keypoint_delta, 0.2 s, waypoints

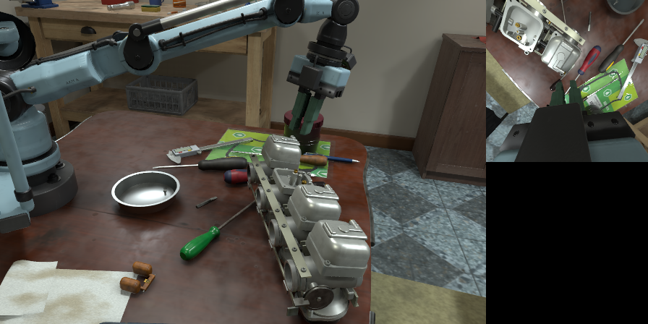R 119 273 654, -23 97 -7, -80 -15 58, 13. Camera 424, 1 48 88, 100 -3 0

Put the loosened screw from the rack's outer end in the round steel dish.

R499507500500500501500500501
